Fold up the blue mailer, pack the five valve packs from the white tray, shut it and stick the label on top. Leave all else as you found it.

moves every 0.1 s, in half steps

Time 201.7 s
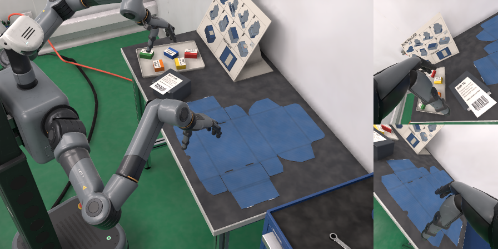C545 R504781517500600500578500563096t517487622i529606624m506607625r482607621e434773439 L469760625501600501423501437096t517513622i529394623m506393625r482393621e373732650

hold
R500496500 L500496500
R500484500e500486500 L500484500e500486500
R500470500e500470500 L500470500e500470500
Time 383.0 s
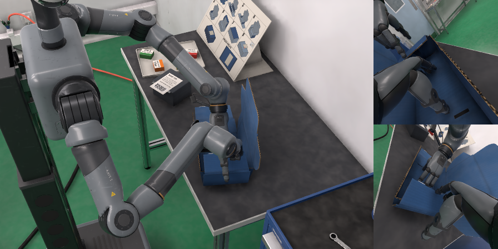C545 R530790495516598491526505596072t517487622i529607623m506544575r487540567e451755421 L520812535501600496493504600096t517511622i529395624m506393624r482393621e455726604

Rm500509526r501498516
Ri500501500m500534545r499518544
Rm500556541r497550552
Rm500550522r495565536 Lm500502501
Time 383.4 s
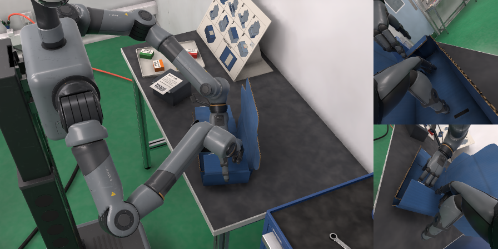C545 R530790496516598491527505596086t517487622i529606623m506573620r487555610e451755421 L520812535501600496493504600096t517510622i529395624m506393624r482393621e455726604

Rm500529506r496544512
Rm500515500r498520499
Rr499510498
hold
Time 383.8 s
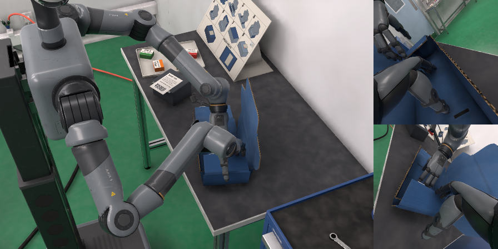C545 R530790496516598491527505596096t517487622i529606624m506606625r482602622e451756421 L520812535501600496493504600096t517510622i529395624m506393624r482393621e455726604

R502504501502498501500t500504501i500497501m500498499r500500499
R506508505512494504500i500496501m500495499
R510512507523488507500t500509502m500498500r500499500
R512514508531486509500i500496500m500495500r500496500
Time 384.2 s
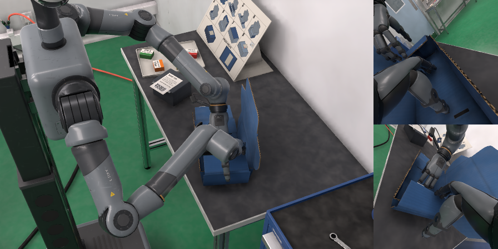C545 R531791497514599500522497598093t517491623i528600626m506603624r482603621e451756421 L520812535501600496493504600096t517510622i529395624m506393625r482393621e455726604

R510516507534486508500t500508501i500495499m500492500r501492500
R507514508533486506500t500506500i499493499m500488500r501489500
R504514509533484506500t500507500m500489500r501489500
R500512509529482506500t500504500i499493499m500495500r500496500
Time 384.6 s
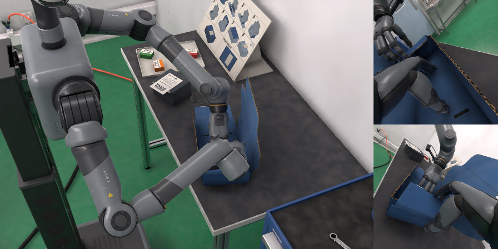C545 R531793499507596526512473596074t517501624i528591625m506592625r483592621e450758423 L520812535501600496493504600096t517510622i529395624m506393625r482393621e455726604

R495510509523480507500t500505500i500497500m500495500r500496500
R486508506520482505500t500505500i500497500m500495500r500495500
R475506505514484503500t500501500i500497500m500495500
R470504502508488502500t500510500i500495500m500498500r500495500
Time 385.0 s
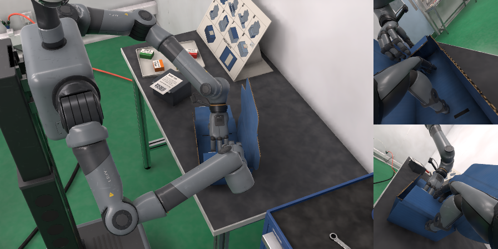C545 R528795501500591541500459591065t517505624i527587625m506586624r484586621e450760426 L520812535501600496493504600096t517510622i529395624m506393625r482393621e455726604

R473502500502490501500t501523499i499489500m500496500
R485502499t502529497i499486499m500494499
Rt502518498i500492499m500497499
Rt502515497i499491498m500491499r500495500 Lm500502501
